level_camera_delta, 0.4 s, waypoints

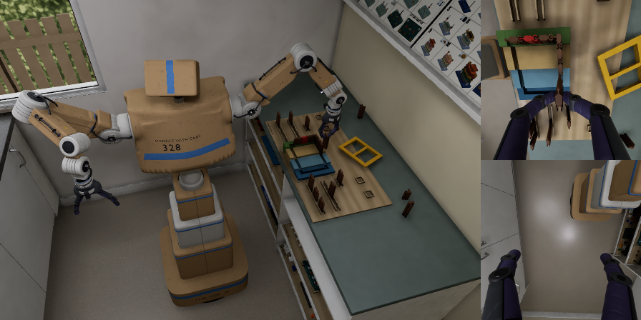R -550 1121 822, 0 100 0, 96 0 26, 126, tips 0 -74 146, 0 74 147. L 414 1201 1303, -1 100 0, 97 1 26, 6, tips 0 8 145, 0 -14 146. Base. Camera 1390, 0 72 69, 100 1 0

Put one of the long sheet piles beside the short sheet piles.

R500500500500500500500 L502505500499500501494t500481489i500529484 B500500500
